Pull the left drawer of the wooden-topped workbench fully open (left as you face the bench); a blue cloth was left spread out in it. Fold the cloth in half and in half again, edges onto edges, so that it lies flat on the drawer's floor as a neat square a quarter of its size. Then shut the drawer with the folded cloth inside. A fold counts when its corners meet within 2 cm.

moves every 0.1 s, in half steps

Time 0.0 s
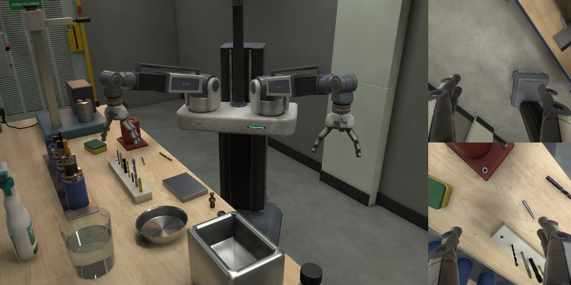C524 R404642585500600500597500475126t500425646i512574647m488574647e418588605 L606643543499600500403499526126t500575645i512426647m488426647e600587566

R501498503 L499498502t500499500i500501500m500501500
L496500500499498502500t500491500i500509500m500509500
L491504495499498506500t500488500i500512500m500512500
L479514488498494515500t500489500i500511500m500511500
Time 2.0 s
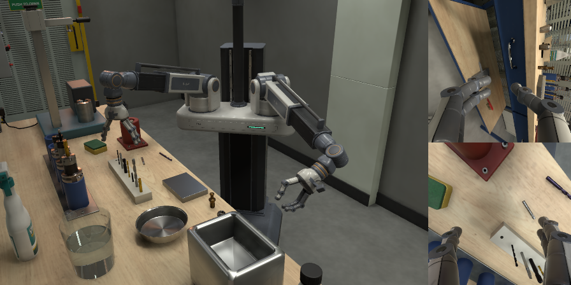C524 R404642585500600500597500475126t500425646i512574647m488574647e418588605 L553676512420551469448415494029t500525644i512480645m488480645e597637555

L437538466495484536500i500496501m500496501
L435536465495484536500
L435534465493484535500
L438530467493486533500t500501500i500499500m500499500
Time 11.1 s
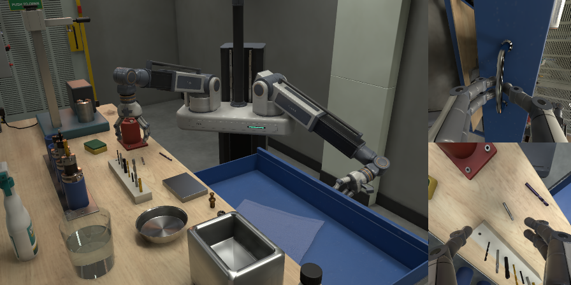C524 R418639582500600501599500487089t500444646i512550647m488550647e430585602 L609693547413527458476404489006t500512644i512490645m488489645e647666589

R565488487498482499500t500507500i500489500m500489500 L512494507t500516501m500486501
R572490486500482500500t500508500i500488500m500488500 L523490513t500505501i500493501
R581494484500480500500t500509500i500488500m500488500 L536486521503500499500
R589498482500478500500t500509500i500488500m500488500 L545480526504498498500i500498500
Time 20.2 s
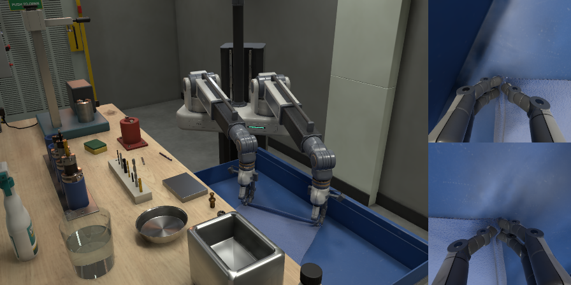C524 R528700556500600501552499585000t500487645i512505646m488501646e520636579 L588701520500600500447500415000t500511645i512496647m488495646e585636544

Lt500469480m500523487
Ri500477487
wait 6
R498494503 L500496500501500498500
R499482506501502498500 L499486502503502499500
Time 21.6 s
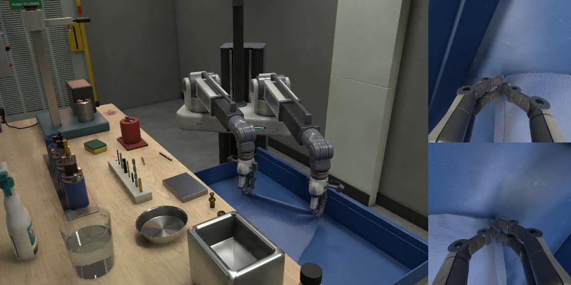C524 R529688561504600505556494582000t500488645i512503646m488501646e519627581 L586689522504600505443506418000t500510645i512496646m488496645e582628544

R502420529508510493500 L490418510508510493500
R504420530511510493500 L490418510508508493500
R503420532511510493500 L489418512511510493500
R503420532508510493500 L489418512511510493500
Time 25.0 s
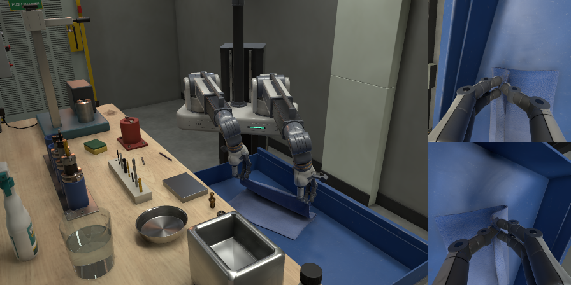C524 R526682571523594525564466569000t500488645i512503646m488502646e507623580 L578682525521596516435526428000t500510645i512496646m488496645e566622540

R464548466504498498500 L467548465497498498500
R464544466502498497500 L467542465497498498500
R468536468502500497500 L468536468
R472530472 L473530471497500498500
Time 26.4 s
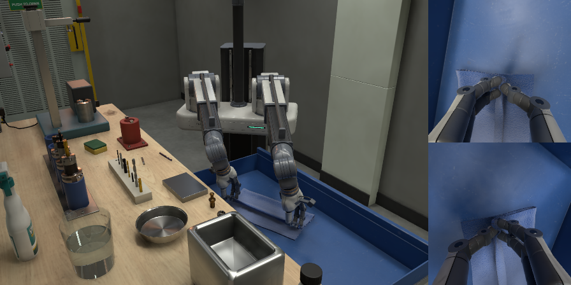C524 R515696559525593528562463569000t500489645i512504646m488503647e497636567 L568697513523596514437526427000t500510644i512495646m488495645e556634530

Rt500484501i500522501m500523500 Lt500517501i500479500m500479501
Rt500481502i500522501m500524501 Lt500519502i500477501m500478502
R499498502t500488502i500513501m500515501 Lt500512502i500487501m500487501
Rt500496500i500504500m500505500 Lt500504500i500495500m500496500
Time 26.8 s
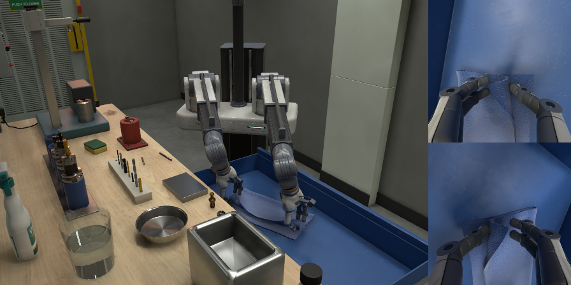C524 R515696559525593528562463569034t500474645i512525647m488525647e497636567 L568697513523596514437526427034t500526645i512475647m488475646e556634529

Rt500501500
R501494503 L499494502t500499500i500501500
R501488503i500499500m500499500 L499488502m500501500
R499478502 L499478502
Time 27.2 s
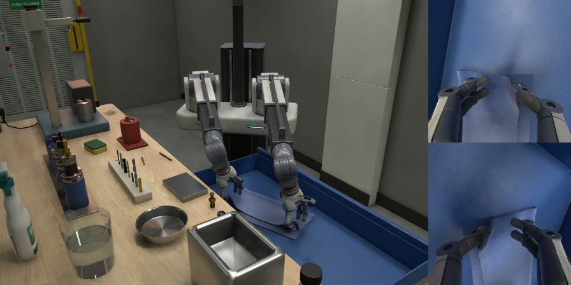C524 R515696559525593528562463569037t500473645i512527647m488527646e497635567 L568697513523596514437526427037t500527645i512474647m488473646e556634529

R499466502 L501468503
R499456502 L501458503
R501450503 L501454503500504500500
R501446503 L501458503501510503500
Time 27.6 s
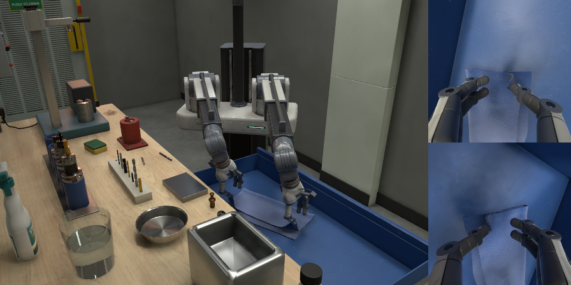C524 R515687559525593528562463569036t500473645i512526647m488526646e497628567 L568689513523596514436526428036t500527646i512474647m488474646e556628530

R498446503498500499500 L502466504501516503500
R497446505497500498500 L504480505501524505500
R493448508496502500500 L503490506500530507500
R492448509496502500500 L503494506502534508500
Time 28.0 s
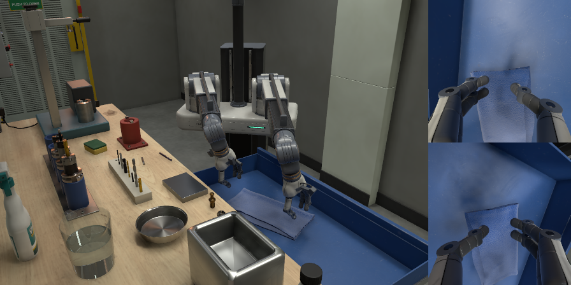C524 R514677560526593525563464569036t500473645i512526647m488526646e496619569 L568685514522597511424524440036t500527646i512474647m488474646e557623532

R489448512496500500500 L503496506502536508500
R487450515497500498500 L506498506502536508500
R483452518497500498500 L506498506500536507500
R480456523496500500500 L506498506499536509500
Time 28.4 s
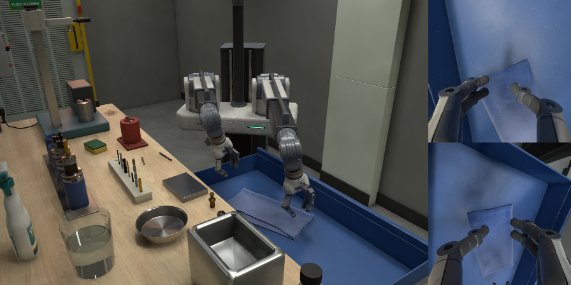C524 R512667563527594523563465570036t500473645i512526647m488526646e493611574 L569685515518598507410519462036t500527646i512474647m488474646e560623535

R476460525494502499500 L506496506501536510500
R472464528 L506498506502536508500
R471466530496500500500 L504498505502536508500
R470468531496500500500 L504500505502536508500
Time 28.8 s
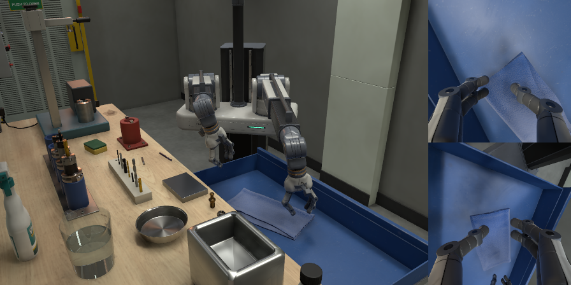C524 R506659568527594519563468571036t500473645i512526647m488526646e488604581 L570685515513599504402513488036t500527646i512474647m488474646e564623538

R468472532496500500500 L506500506502536508500
R467476534497500498500 L504500505501536510500
R466480536497502498500 L504500505499536509500
R466482536496502500500 L504500505500534507500
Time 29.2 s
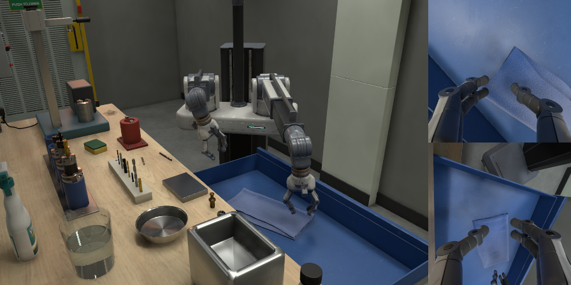C524 R499654575528595515563469571036t500473645i512526647m488526646e482600590 L571686516507600502401507514036t500527646i512474647m488474646e567623539

R465484537496500500500 L504502505502534508500
R463486536496500500500 L502502504502536508500
R463488536496500500500 L502502504502536508500
R463492536496500500500 L502502504502536508500
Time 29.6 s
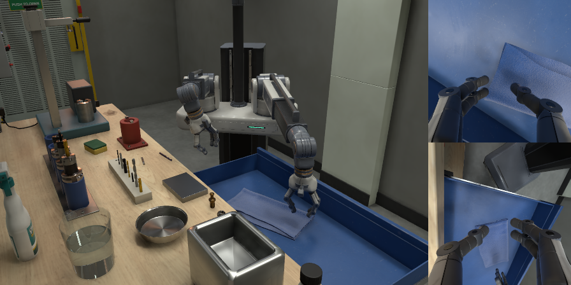C524 R492652582529595512563472572036t500473645i512526647m488526646e476598599 L572686516502600503408501539036t500527646i512474647m488474646e570624540

R463494536496502500500 L503504502501536510500
R466494536496502500500 L502502501500534507500
R469494533 L501502503500530507500
R476496525498500499500 L501502503501524505500
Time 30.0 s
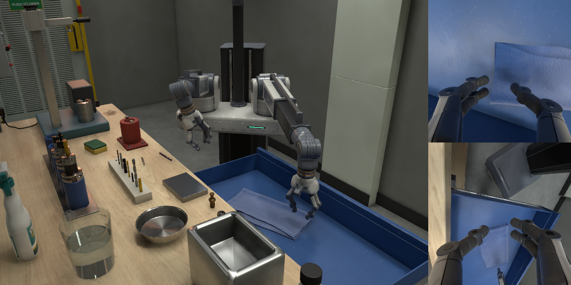C524 R485651589529595509564474572036t500473645i512526647m488526646e470598608 L572688516497600504421495561036t500527646i512474647m488474646e573625539

R483496518498500499500 L502500501502516504500
R491498511 L500498500501508503500
hold
R499498502
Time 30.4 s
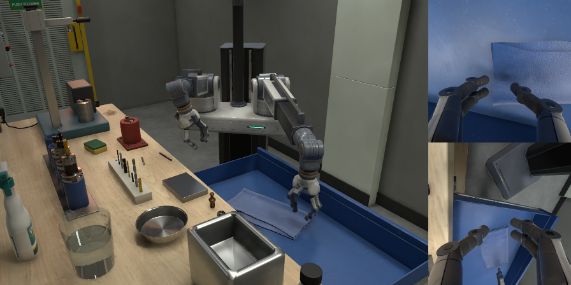C524 R482651591530595508564474573036t500473645i512526647m488526646e468598610 L572688516495600505426493567036t500527646i512474647m488474646e574625538

hold
hold
L498506503
L497516505
L495528509
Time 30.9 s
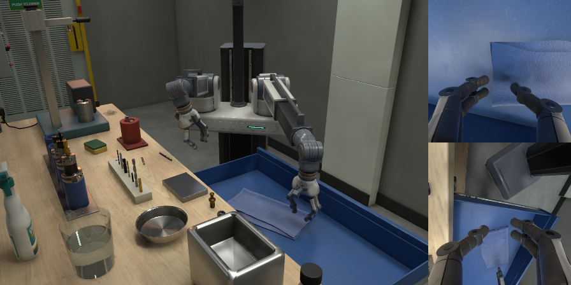C524 R482651591530595508564474572036t500473645i512526647m488526646e468598610 L572690517495600505426493567036t500527646i512474647m488474646e574627539

L493534508
L494536506
L497532505500502500500
L498526503
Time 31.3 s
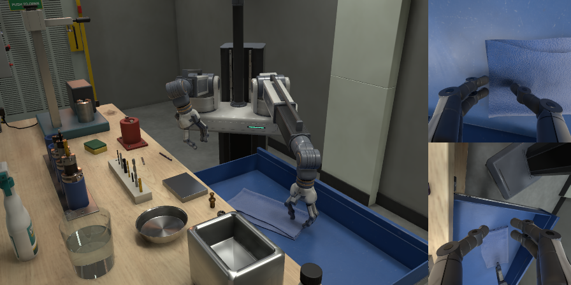C524 R482651591530595508564474572036t500473645i512526647m488526646e468598610 L571697518495600505426493567036t500527646i512474647m488474646e573633540

L498520503
L499514502
L500508500
L502506501
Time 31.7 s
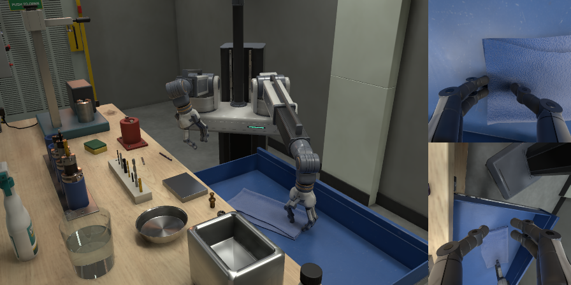C524 R482651591530595508564474572036t500473645i512526647m488526646e468598610 L571701518495600505426493567036t500527646i512475646m488474646e573636540

Li500499500
hold
L499504502
Lt500496500i500503501m500504501
Lt500495500m500504500
Li500504500m500505500
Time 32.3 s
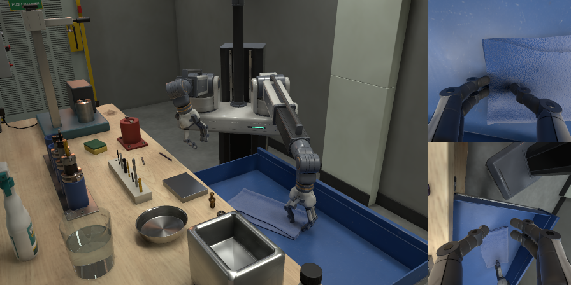C524 R482651591530595508564474572036t500473645i512526647m488526646e468598610 L570701518495600505426493567032t500525646i512477646m488476647e573636540

Lt500495500i500505500m500505500
L502504501t500495500i500505500m500505500
Lt500495500m500505500
Lt500501500i500504500m500505500
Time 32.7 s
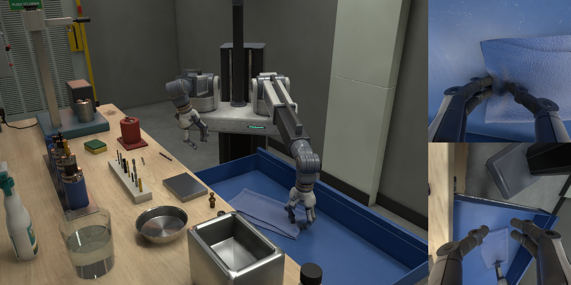C524 R482651591530595508564474572036t500473645i512526647m488526646e468598610 L570701518494600505426493567023t500522646i512482646m488482647e573636540

Lt500501500i500504500m500505500
Li500504501m500505500
Li500504501m500505500
Li500504500m500505500
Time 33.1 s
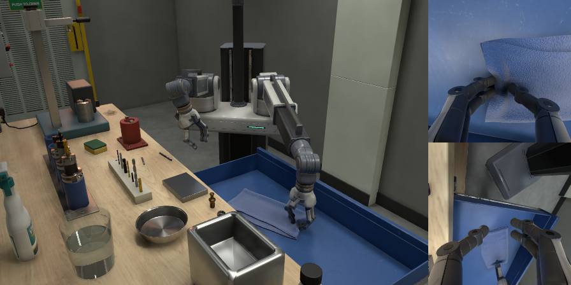C524 R482651591530595508564474572036t500473645i512526647m488526646e468598610 L570701518494600505426493567019t500523645i512486647m488487647e573636539

Li500505500m500505500
Li500505500m500506500
Li500505500m500506500
Li500505500m500506499
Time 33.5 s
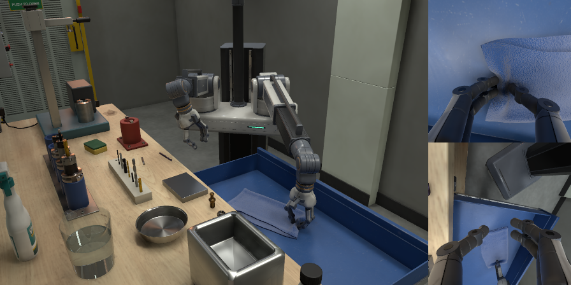C524 R482651591530595508564474572036t500473645i512526647m488526646e468598610 L571701518494600505426493567014t500523645i512492647m488492647e573636539

Li500505500m500507499
Li500505500m500507499
Li500505500
Lt500495499i500504498m500505498
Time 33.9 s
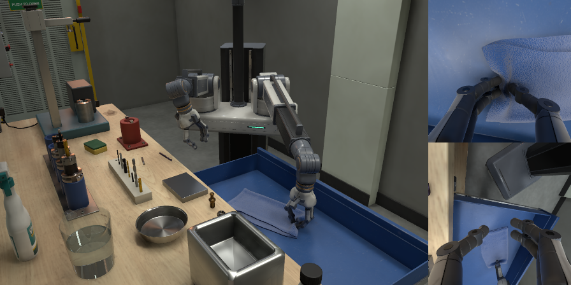C524 R482651591530595508564474572036t500473645i512526647m488526646e468598610 L571701518495600505426493567010t500523645i512495647m488496647e573636539

Lt500481493i500513493m500514492
Lt500470486i500521487m500523486
Lt500468484i500523486m500524485
hold
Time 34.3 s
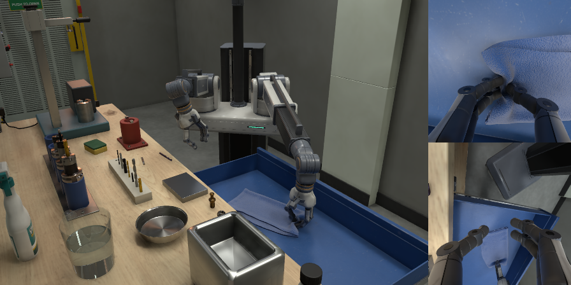C524 R482651591530595508564474572036t500473645i512526647m488526646e468598610 L570701518495600505426493567003t500519644i512499645m488499646e573636540

L498496503499500497500
L494488506498500496500
L489474512496500495500
L483460518494500494500
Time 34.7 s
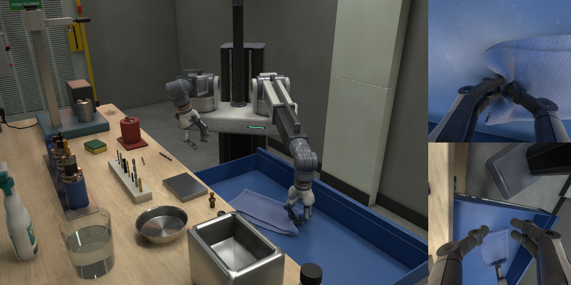C524 R482651591530595508564474572036t500473645i512526647m488526646e468598610 L569699519497600504426495567002t500518644i512499645m488499646e571634542

L474450524492500493500
L470446529492500493500
L466444531493500492500
L462448534493500492500
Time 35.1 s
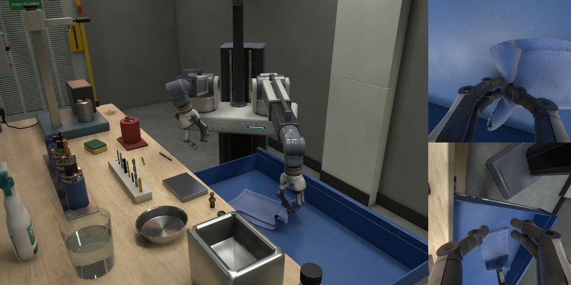C524 R482651591530595508564474572036t500473645i512526647m488526646e468598610 L565690524501600499426502567002t500518644i512499645m488499646e563625550

L460450537493500492500
L458454541493500492500
L455458541493500492500
L456462540493500492500
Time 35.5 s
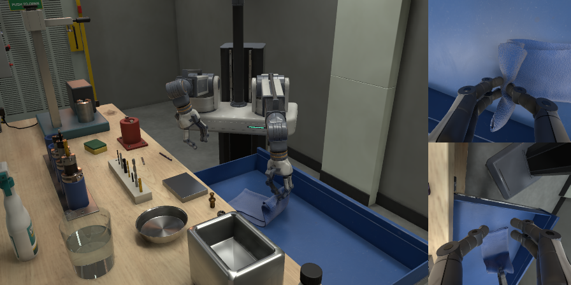C524 R482651591530595508564474572036t500473645i512526647m488526646e468598610 L556680531507600493426510567002t500518644i512498645m488499646e553618561

L459466534492500493500
L466474531494500494500
L475482523
L485488514499500497500
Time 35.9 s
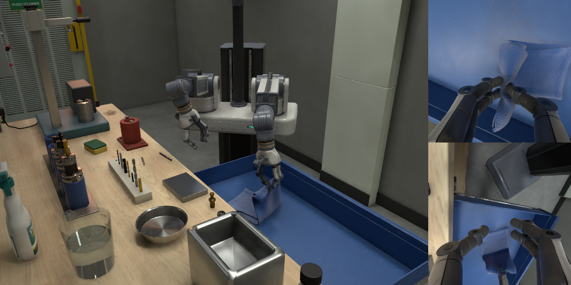C524 R482651591530595508564474572036t500473645i512526647m488526646e468598610 L548674539512599489427517566002t500518644i512498646m488499646e546614570

L493492508
Lm500524485
hold
hold
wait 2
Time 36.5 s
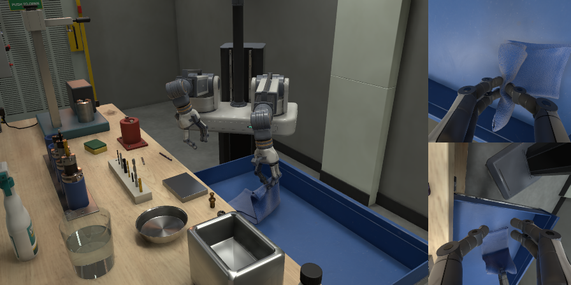C524 R482651591530595508564474572036t500473645i512526647m488526646e468598610 L547673539513598489427517566002t500518644i512498646m488499646e545613571

L499500502
hold
hold
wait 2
L494500506498500499500
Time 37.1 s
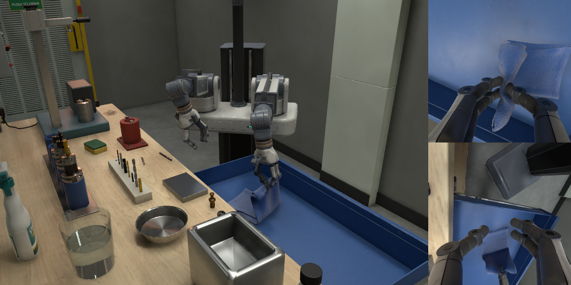C524 R482651591530595508564474572036t500473645i512526647m488526646e468598610 L547673539513598489427517566002t500518644i512498646m488499646e545613571

L486504513497500498500
L472514521494500494500
L460522530493500492500
L453530538492498491500
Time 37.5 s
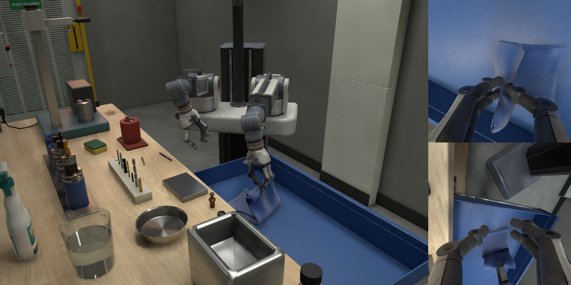C524 R482651591530595508564474572036t500473645i512526647m488526646e468598610 L541677544518597485428524565002t500517643i512498646m488499646e539617576

L452538539490498490500
L452544539490498490500
L453548538490500490500
L459546532491500492500
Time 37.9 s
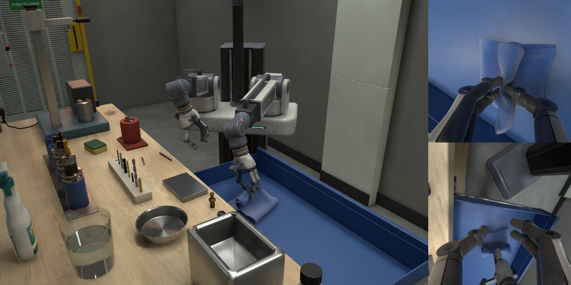C524 R482651591530595508564474572036t500473645i512526647m488526646e468598610 L531687552525594478429534562002t500517643i512498646m488499646e528625587

L465540528492498493500
L475532523
L481522517498500499500
L490512510
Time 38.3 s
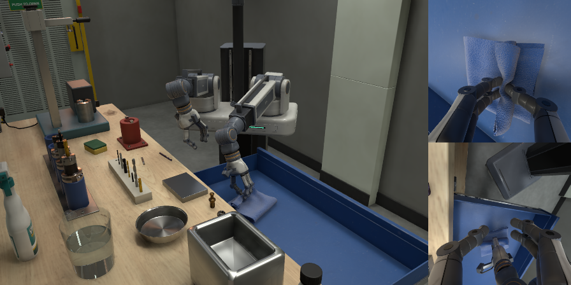C524 R482651591530595508564474572036t500473645i512526647m488526646e468598610 L526693556528593475430537561002t500517643i512498646m488499646e522632592

L494506506
hold
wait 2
Lt500475488i500519488m500520487
Lt500488495i500503495m500503495
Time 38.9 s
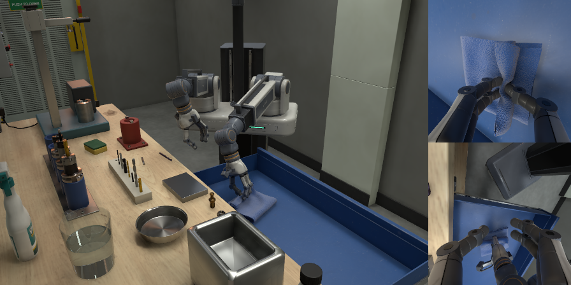C524 R482651591530595508564474572036t500473645i512526647m488526646e468598610 L526694556528593475430537561002t500517643i512497646m488498646e521633592

Lt500504501i500483500m500483500
Lt500510502i500478500m500477500
Lt500513503i500478501m500477500
Li500486501m500485500
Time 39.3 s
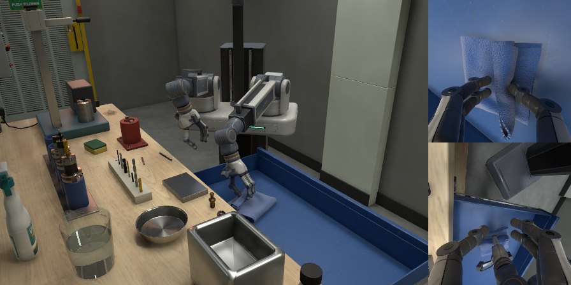C524 R482651591530595508564474572036t500473645i512526647m488526646e468598610 L526694556528593475430537561034t500526645i512476646m488476646e521633592

Lt500503501i500495501m500495501
hold
L501494503t500499500i500501500
L501488503
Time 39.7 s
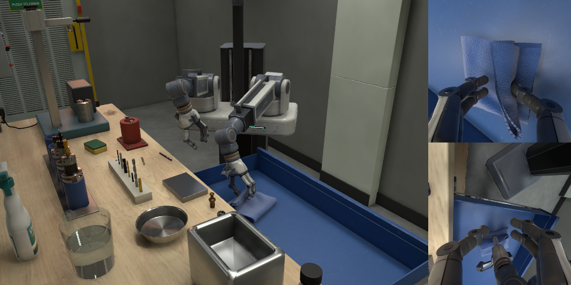C524 R482651591530595508564474572036t500473645i512526647m488526646e468598610 L526694556528593475430537561037t500527646i512473647m488473647e521633593

L502478501m500501500
L503466499
L504454498502500501500
L507444495504500505500
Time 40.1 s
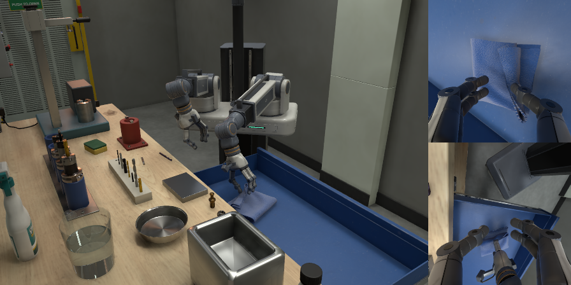C524 R482651591530595508564474572036t500473645i512526647m488526646e468598610 L526688556527593475430537561037t500527646i512473647m488474647e522628592

L511442493508500507500
L512442491508500509500
L514446487508500509500
L516452488508500509500
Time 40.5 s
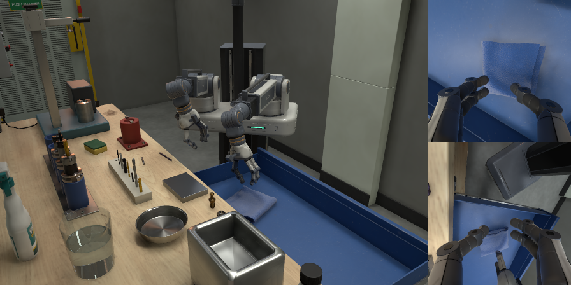C524 R482651591530595508564474572036t500473645i512526647m488526646e468598610 L529675553521596482428528563037t500527646i512473647m488474647e526617588

L515462490508500507500
L511474493504500505500
L505486496
hold
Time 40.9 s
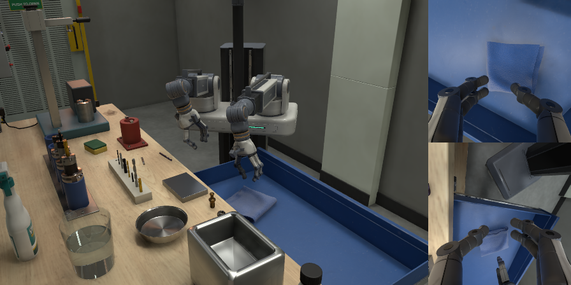C524 R482651591530595508564474572036t500473645i512526647m488526646e468598610 L530671552518597484427523564037t500527646i512473647m488474647e529612584

hold
hold
L502506513502500504500
L502516524506500506500
L504526537507500508500
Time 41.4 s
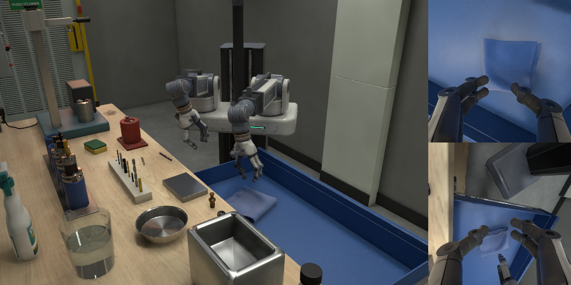C524 R482651591530595508564474572036t500473645i512526647m488526646e468598610 L530673555515598487426520565037t500527646i512473647m488474647e531613586

L505534544508500509500
L506540550510502510500
L504544549512502511500
L503548543511502513500
